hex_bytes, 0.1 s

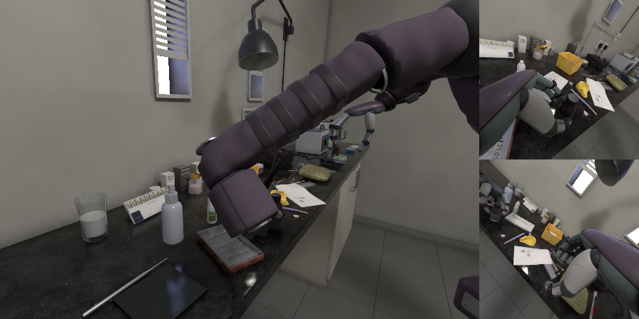R 346 124 740, -24 97 3, -94 -24 24, 54, tips 15 8 140, 21 77 141, 4 77 140, -13 77 136, -27 80 120. L 81 250 513, 62 56 55, 66 -1 -75, 27, tips 16 -16 139, 25 -58 142, 6 -58 140, -9 -36 58, -23 -35 52. Camera 1055, 0 23 97, 100 -2 0

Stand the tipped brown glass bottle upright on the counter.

80080080080080080085E8008008008008008008008008008008008008008008007EF7FE80B800800800E57800800800800800800800800800800800800800800800
